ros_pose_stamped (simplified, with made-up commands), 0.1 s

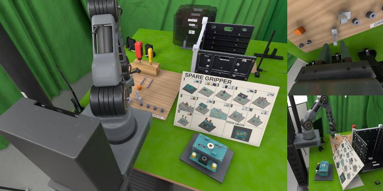R 370 128 112, 0 0 -100, -30 -95 0, 30. Base. Camera -291 -300 851, 63 31 -71, 37 -93 -7
pose: {position: {x: 0.3702, y: 0.1285, z: 0.1122}, orientation: {x: -0.989, y: 0.150, z: -0.002, w: 0.002}}
gripper: {position: 0.0299}
base: {forward: 0.0000, left: 0.0000, turn_left: 0.000}

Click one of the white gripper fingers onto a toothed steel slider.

pose: {position: {x: 0.3701, y: 0.1286, z: 0.0905}, orientation: {x: -0.989, y: 0.150, z: -0.001, w: 0.002}}
